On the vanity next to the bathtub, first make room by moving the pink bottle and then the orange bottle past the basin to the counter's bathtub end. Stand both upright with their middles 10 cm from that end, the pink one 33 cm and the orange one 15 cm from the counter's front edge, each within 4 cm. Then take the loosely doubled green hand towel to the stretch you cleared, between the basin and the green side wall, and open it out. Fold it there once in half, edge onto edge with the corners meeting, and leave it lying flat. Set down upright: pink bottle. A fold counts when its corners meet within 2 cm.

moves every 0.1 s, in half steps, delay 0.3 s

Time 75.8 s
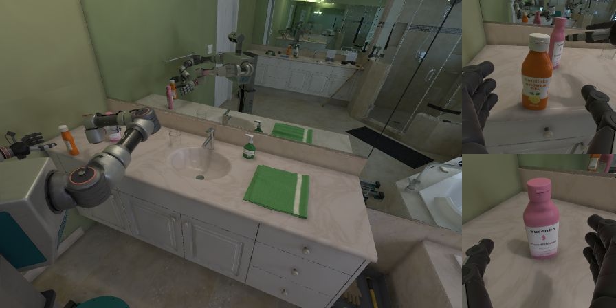C535 R322659529471528591595500531118t500431645i523567647m500567647r477567647e414609458 L261664486545510588589500454109t500565645i523438646m500438646r477438646e197634364

hold
hold
hold
hold
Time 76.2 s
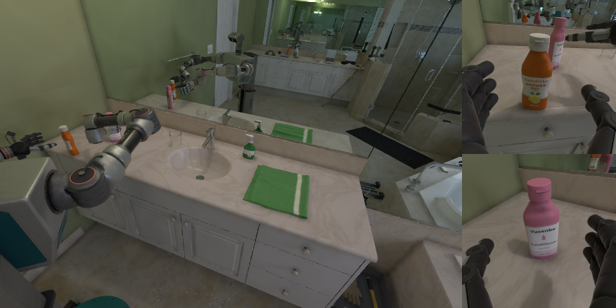C535 R322659529471528591595500531118t500431645i523567647m500567647r477567647e414609458 L261664486545510588589500454109t500565645i523438646m500438646r477438646e197634364

hold
hold
hold
hold
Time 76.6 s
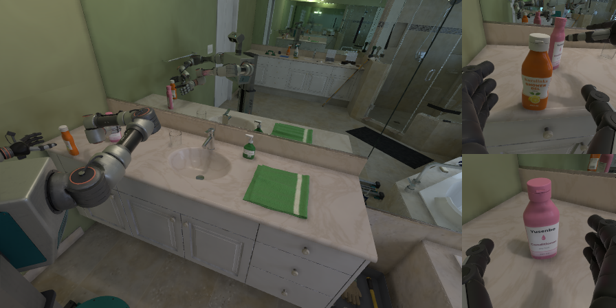C535 R322659529471528591595500531118t500431645i523567647m500567647r477567647e414609458 L261664486545510588589500454109t500565645i523438646m500438646r477438646e197634364

hold
hold
hold
R496510516t500502500i500499500 L507510514t500498500i500501500m500501500r500501500
